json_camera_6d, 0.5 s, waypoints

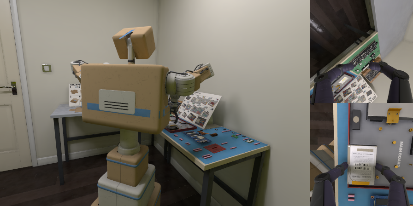R 118 156 1093, -12 94 33, 90 -3 43, 64, tips 0 -40 146, 0 40 146. L -279 -71 1319, 33 66 67, -3 -70 71, 32, tips 0 25 130, 0 -24 130. Base. Camera 400, 4 -98 -19
{"right": {"position": [0.118, 0.156, 1.093], "rotation": [-0.413, -0.351, 0.840, 0.902, -0.032, 0.430], "gripper": 0.064, "thumb": [0.000, -0.040, 0.146], "index": [0.000, 0.040, 0.146]}, "left": {"position": [-0.279, -0.071, 1.319], "rotation": [-0.944, 0.251, 0.215, -0.025, -0.704, 0.709], "gripper": 0.032, "thumb": [0.000, 0.025, 0.130], "index": [0.000, -0.024, 0.130]}, "base": [0.000, 0.000, 0.000]}

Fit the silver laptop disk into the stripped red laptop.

{"right": {"position": [0.117, 0.164, 1.093], "rotation": [-0.410, -0.352, 0.841, 0.903, -0.031, 0.428], "gripper": 0.049, "thumb": [0.000, -0.021, 0.142], "index": [0.000, 0.011, 0.140]}, "left": {"position": [-0.279, -0.071, 1.319], "rotation": [-0.944, 0.247, 0.218, -0.018, -0.701, 0.713], "gripper": 0.033, "thumb": [0.000, 0.025, 0.130], "index": [0.000, -0.024, 0.131]}, "base": [0.000, 0.000, 0.001]}
